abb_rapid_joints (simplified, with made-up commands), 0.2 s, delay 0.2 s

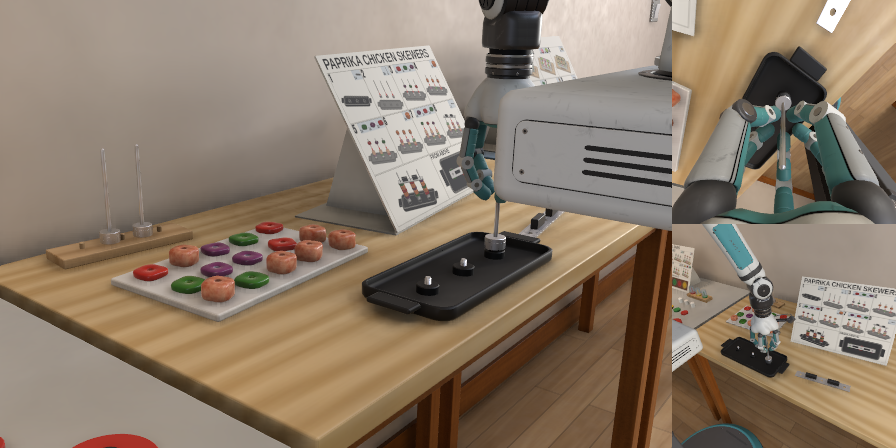R joints 34 20 136 0 24 166, 361 -199 103, 0 0 -100, -94 34 0, 24, tips 0 -20 146, 18 -6 146, 11 16 146, -12 16 146, -20 -6 146. Torso joints 780. Base. Camera -70 669 334, 61 -74 -29, -77 -64 0
MoveAbsJ [33.6,19.8,135.6,0.3,24.5,166.0], v10, fine, tool0;
g_MoveTo 23.5;
Set_thumb [0.0,-20.1,146.2];
Set_index [17.8,-5.7,145.7];
Set_middle [10.7,16.1,145.8];
Set_ring [-11.9,15.9,146.2];
Set_little [-19.5,-6.4,146.3];
Set_torso [780.0];
Set_base [0.0,0.0,0.0];

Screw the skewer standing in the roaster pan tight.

MoveAbsJ [33.7,19.7,135.6,0.2,24.6,152.0], v10, fine, tool0;
g_MoveTo 24.6;
Set_thumb [0.0,-20.1,146.5];
Set_index [19.2,-5.8,146.8];
Set_middle [12.2,16.5,146.3];
Set_ring [-12.0,16.6,146.6];
Set_little [-19.5,-6.2,146.8];
